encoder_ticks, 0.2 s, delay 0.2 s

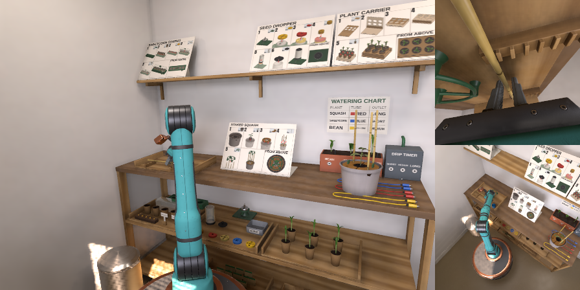R joints -35 3 109 40 51 -76, 559 482 28, 1 61 -79, -100 1 0, 19. Base. Camera -769 -604 501, 86 46 -22, 47 -88 -5
1652,2082,3289,2501,2628,1185,19,0,0,2048

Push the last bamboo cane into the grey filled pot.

1652,2083,3288,2500,2629,1187,0,0,0,2048
